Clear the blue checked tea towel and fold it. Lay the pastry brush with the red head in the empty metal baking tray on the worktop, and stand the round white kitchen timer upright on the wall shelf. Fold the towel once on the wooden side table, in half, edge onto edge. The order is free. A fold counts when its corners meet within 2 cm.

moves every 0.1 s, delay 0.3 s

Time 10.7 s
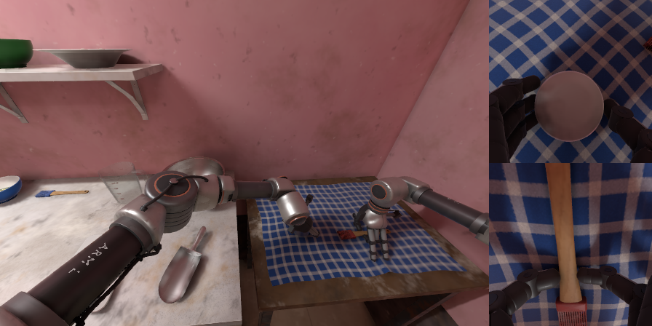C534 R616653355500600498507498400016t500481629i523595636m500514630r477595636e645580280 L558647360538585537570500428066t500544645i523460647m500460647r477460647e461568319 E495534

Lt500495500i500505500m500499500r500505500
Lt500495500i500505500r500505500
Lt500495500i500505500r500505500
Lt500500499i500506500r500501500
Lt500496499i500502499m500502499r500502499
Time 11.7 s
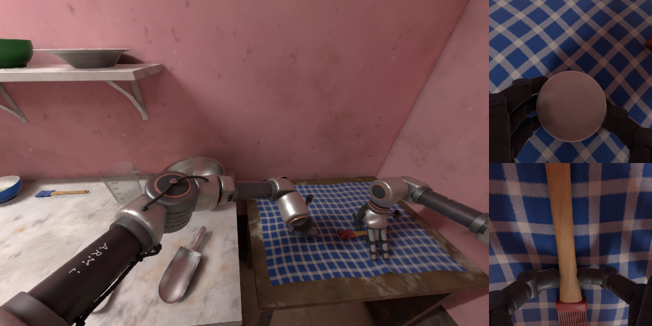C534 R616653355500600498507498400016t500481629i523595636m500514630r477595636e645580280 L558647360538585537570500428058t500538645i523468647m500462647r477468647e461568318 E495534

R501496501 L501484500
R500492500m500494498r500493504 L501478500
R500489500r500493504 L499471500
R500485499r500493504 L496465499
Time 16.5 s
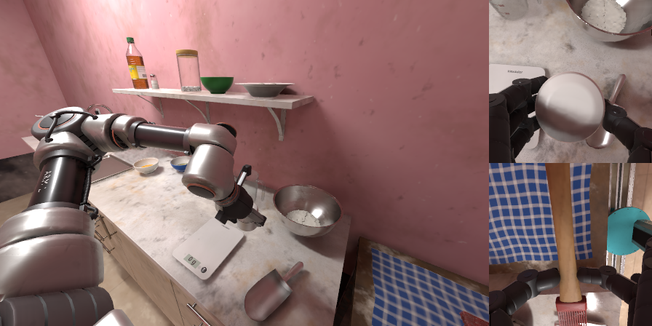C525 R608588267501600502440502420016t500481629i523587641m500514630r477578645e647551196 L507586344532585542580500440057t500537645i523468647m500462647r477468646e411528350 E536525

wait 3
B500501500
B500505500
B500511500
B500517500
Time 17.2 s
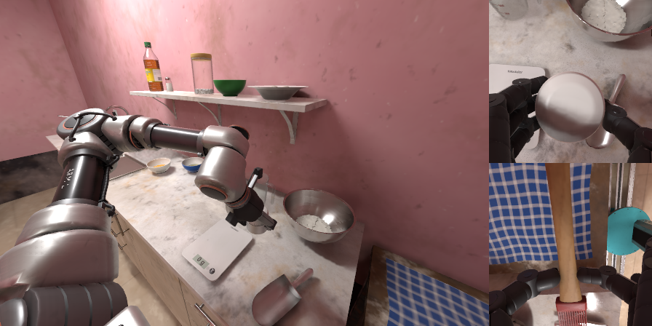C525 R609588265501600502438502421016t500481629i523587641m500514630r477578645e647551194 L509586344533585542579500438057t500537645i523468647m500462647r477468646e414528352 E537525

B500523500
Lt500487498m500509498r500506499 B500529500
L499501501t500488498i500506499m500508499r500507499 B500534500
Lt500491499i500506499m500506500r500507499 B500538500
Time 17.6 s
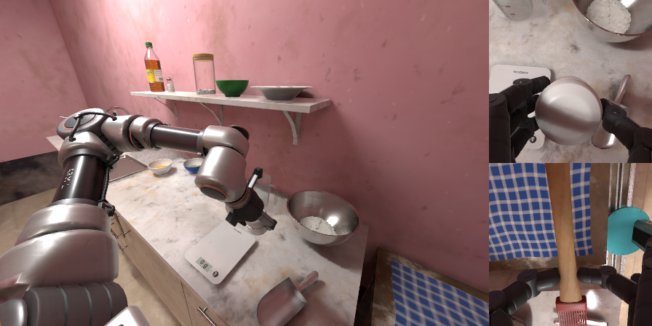C525 R609588265501600502438502421016t500481629i523587641m500514630r477578645e646551194 L509586344533585542579500438050t500532644i523473646m500465646r477472646e413528352 E537525

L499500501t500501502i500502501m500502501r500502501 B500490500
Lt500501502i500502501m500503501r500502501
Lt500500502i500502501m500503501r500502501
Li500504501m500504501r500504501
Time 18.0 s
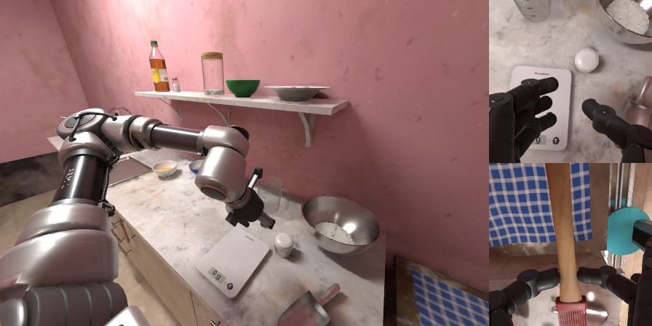C525 R609588265501600501438502421016t500481629i523587641m500514630r477578645e648551192 L509586344533585542579499438031t500521642i523479645m500472645r477479645e415528350 E537525

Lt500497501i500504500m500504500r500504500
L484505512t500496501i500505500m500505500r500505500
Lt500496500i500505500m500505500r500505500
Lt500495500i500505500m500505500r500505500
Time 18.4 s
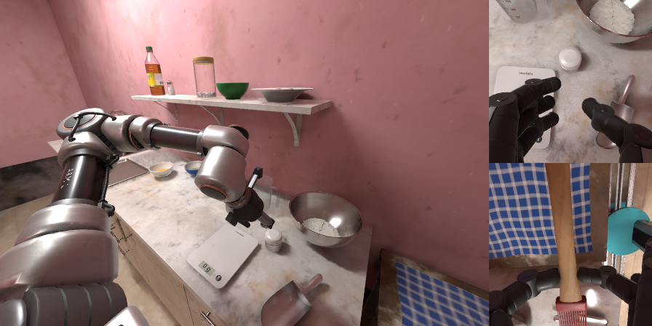C525 R608589266500600503438502422016t500481629i523587641m500514630r477578645e643552197 L508585345532585543579502438028t500522644i523481647m500476647r477481647e409528355 E537525

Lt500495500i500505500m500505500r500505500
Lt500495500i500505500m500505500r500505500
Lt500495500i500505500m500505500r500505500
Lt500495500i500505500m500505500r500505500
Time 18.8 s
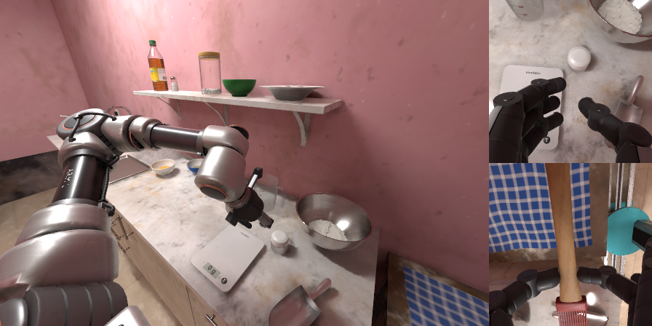C525 R608588265501600502438502422016t500481629i523587641m500514630r477578645e645551195 L509586344533585542579500438017t500517645i523487647m500482646r477487647e412528353 E537525

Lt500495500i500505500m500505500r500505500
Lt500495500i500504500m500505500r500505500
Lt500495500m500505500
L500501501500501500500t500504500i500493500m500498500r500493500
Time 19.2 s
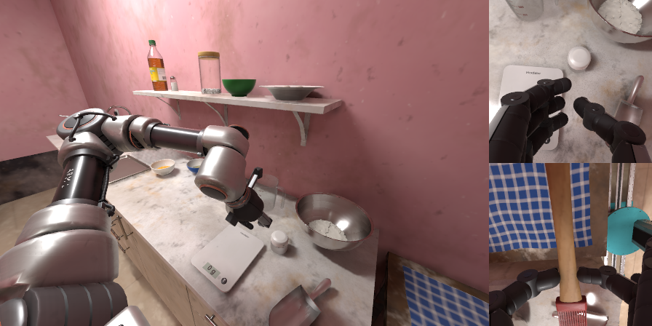C525 R609588265501600501438502421016t500481629i523587641m500514630r477578645e647551193 L509586344533585542579500438006t500511645i523493647m500488647r477493647e414528351 E537525

L500504504500503500500t500511500i500487500m500491500r500487500
L502506506500504500500t500517500i500483500m500486500r500483500
L506508507500506500500t500519500i500481500m500483500r500481500
L508510508500508500500t500520500i500481500m500482500r500481500
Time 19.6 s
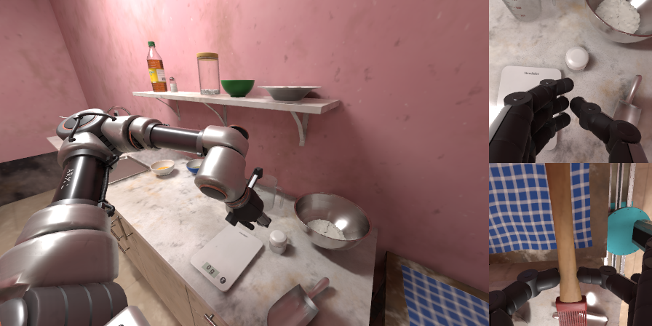C525 R609588265501600502438502421016t500481629i523587641m500514630r477578645e647551194 L509586344533585541578500437003t500510645i523492647m500490647r477492647e413529352 E537525

L507511509500509500500t500520500i500481500m500481500r500481500
L506511510500509500500t500520500i500481500m500481500r500481500
L506512510500509499500t500516500i500485500m500485500r500484500
L507511509500509499500
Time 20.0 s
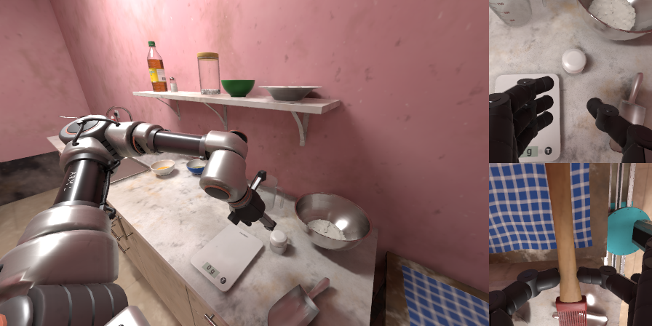C525 R609588265501600502438502421016t500481629i523587641m500514630r477578645e646551194 L512590348537585538571500430043t500531645i523470647m500470647r477470647e412532353 E537525

L507511509500509500500
L508511510500509500500
L508511509500508500500
L507511509500508500500
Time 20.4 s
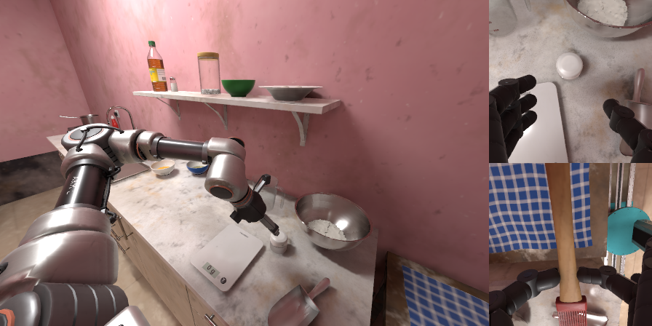C525 R609588265501600502438502421016t500481629i523587641m500514630r477578645e647551194 L515596352543585531559500419077t500548645i523453647m500453647r477452647e410538353 E537525

L506510510500509500500
L506511509500509500500
L507511509500508499500e501503501
L507510509500508499500
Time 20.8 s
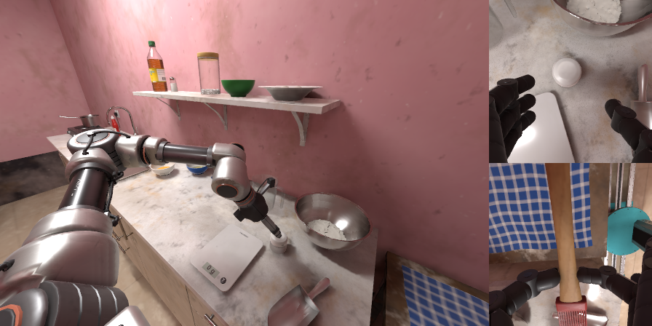C525 R609588265501600502438502421016t500481629i523587641m500514630r477578645e647551194 L519601356546585525548500412079t500549645i523453647m500453647r477452647e411541354 E537525

L506508507500507500500
L504507506500505500500
L503505504500503500500
L502503502500503500500
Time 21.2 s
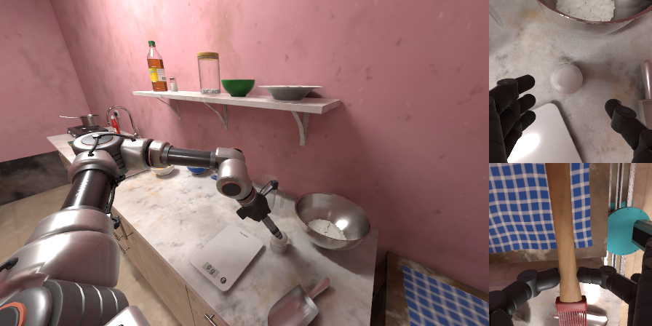C525 R609588265501600502438502421016t500481629i523587641m500514630r477578645e647551194 L522605360549585519537500407079t500549645i523453647m500453647r477452647e412543355 E537525

hold
hold
L503508502
L506518504
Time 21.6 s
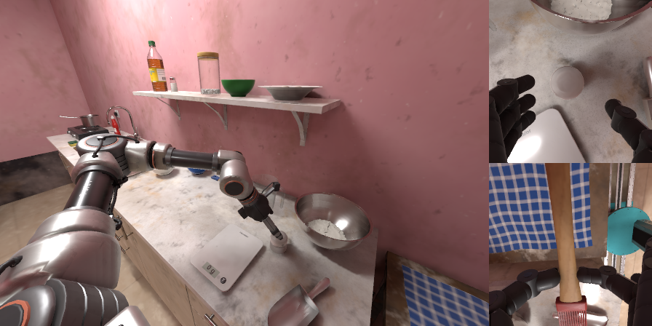C525 R609588265501600502438502421016t500481629i523587641m500514630r477578645e647551194 L523607361550585517532500405079t500549645i523453647m500453647r477452647e412544356 E537525

L510527505
L511533506501499499500
L511533506
L509530504e517506507
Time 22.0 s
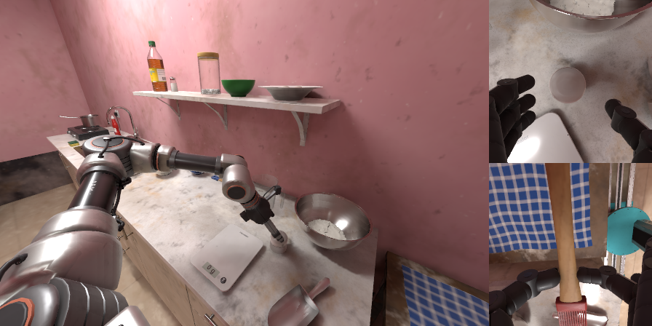C525 R609588265501600502438502421016t500481629i523587641m500514630r477578645e647551194 L526614362550585517533500405079t500549645i523453647m500453647r477452647e416545358 E537525

L507525502
L506519502
L504514502
L502508501
